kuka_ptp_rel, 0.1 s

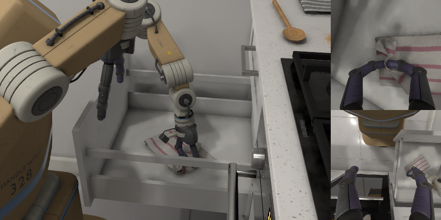R joints 164 -17 -115 47 55 115 -153, 327 44 834, -12 0 -99, 0 100 0, 126, tips 0 -74 146, 0 74 147. L joints -42 142 44 109 -47 6 108, 478 281 448, 12 -12 -98, -65 74 -17, 0, tips 0 10 130, 0 -7 130. Torso joints 58. Camera 542 -623 1245, -13 83 -55, 99 15 0

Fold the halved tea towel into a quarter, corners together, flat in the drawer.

L: GRIP(0.0)
L: SET_thumb({thumb_x 0.0, thumb_y 2.1, thumb_z 1.0})
L: SET_index({index_x 0.0, index_y -2.1, index_z 1.1})
